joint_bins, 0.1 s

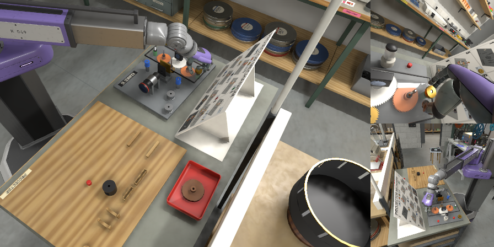R joints -54 87 200 16 -54 -29, 460 660 64, 1 -2 -100, 22 98 -2, 40, tips 15 20 122, 23 75 123, 6 75 123, -9 31 78, -18 32 70. Torso joints 662. Base. Camera 1033 111 842, -42 37 -83, 59 80 6

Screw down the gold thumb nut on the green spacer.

131 128 143 143 105 87 76 128 130 128 128 126 128 128 127 128 128 128 128 128 128 128 128 128 128 128
